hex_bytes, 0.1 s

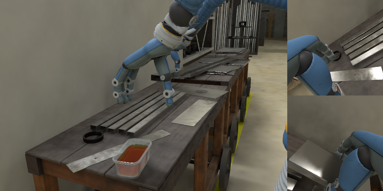R 154 318 1679, -4 100 -1, -84 -3 55, 94, tips 27 16 198, 37 136 200, 7 136 200, -22 136 194. L 4 248 840, 1 100 1, 88 0 -48, 138, tips 27 7 198, 37 -157 200, 7 -156 199, -22 -158 194. Camera 1167, -1 27 96, 100 4 0

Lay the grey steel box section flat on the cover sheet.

8DD71680E8008008007CB8008008008008008008008008008008008006E38108A28008008001A1800800800800800800800800800800800800
